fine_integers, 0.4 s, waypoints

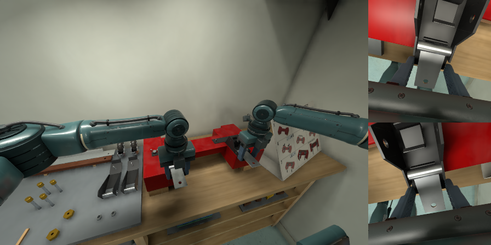R 400 -377 140, 1 0 -100, 1 -100 0, 57. L 396 -77 143, 0 0 -100, 1 -100 0, 57. Base. Head -15 31. Camera 116 -24 524, 83 -23 -52, -27 -96 0
40042,-37683,14044,-31391,-115,-154,5748,39590,-7674,14251,31374,99,76,5748,0,0,0,-2694,5414

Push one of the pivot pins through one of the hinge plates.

40369,-36217,18047,-31350,-114,-161,5748,40227,-6156,18001,31394,78,-23,5748,-8,8,-1,-2685,5419
